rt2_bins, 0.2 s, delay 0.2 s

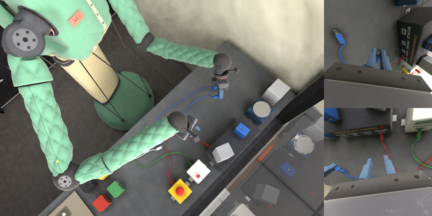R 759 -187 149, 37 15 -92, -13 -97 -21, 33. L 794 63 100, 26 -41 -88, 48 -73 48, 13. Base. Camera 825 -440 1336, -22 24 -95, 89 44 -9

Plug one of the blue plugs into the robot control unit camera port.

0 126 151 133 138 128 137 179 126 111 136 99 114 105 255 128 128 128
